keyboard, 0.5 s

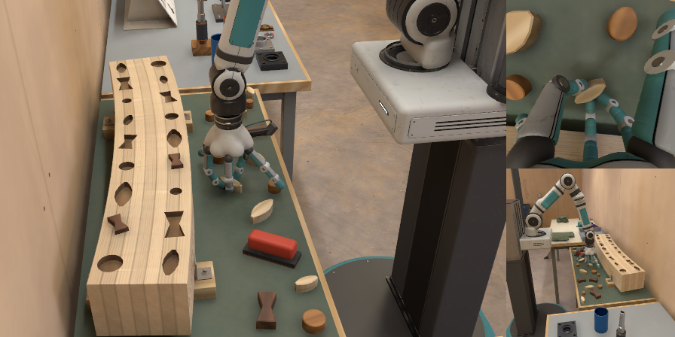R -51 802 1145, 0 100 0, -59 0 -81, 24, tips 0 -22 148, 113 -36 129, 11 15 148, -11 15 148, -113 -37 129. Base. Camera 826, 0 56 83, 100 0 0

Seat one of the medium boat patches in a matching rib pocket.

> a1 r29 s13 e2 x18 thumb 0 19 -10 index -9 3 8 middle -10 -14 -8 ring 6 -9 -9 little 8 3 7
